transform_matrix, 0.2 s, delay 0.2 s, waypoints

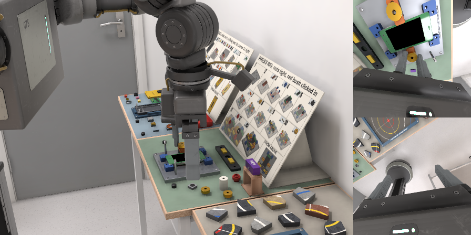R 488 -385 341, 0 0 -100, 0 -100 0, 110. L 449 248 56, 0 0 -100, -96 28 0, 24. Base. Camera 495 -1078 699, -4 92 -39, 100 2 -5
right matrix: 1.000 0.000 0.000 0.488 0.000 -1.000 0.000 -0.385 0.000 0.000 -1.000 0.341; gripper: 0.110
left matrix: -0.283 -0.959 0.000 0.449 -0.959 0.283 -0.001 0.248 0.000 0.000 -1.000 0.056; gripper: 0.024
base: 0.000 0.000 0.000

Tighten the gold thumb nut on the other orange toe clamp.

right matrix: 1.000 0.000 0.000 0.487 0.000 -1.000 -0.001 -0.385 0.000 0.001 -1.000 0.342
left matrix: -0.646 -0.764 0.000 0.449 -0.764 0.646 0.000 0.248 0.000 0.000 -1.000 0.056; gripper: 0.000
base: 0.000 0.000 0.001
